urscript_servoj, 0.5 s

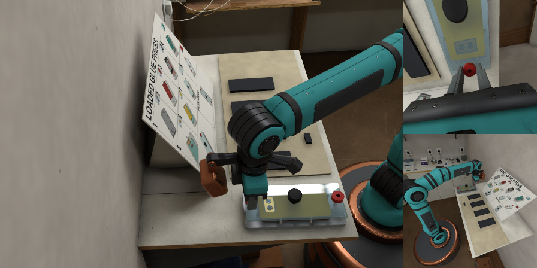R joints -47 1 94 0 85 25, 477 451 56, 0 0 -100, -37 93 0, 26. Camera 380 974 832, 25 -64 -73, -95 -31 -5
servoj([-0.8263, 0.0233, 1.6323, -0.0004, 1.4787, 0.4429])
rq_move(194)

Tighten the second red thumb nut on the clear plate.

servoj([-0.8286, 0.0220, 1.6348, -0.0050, 1.4806, 1.6201])
rq_move(217)
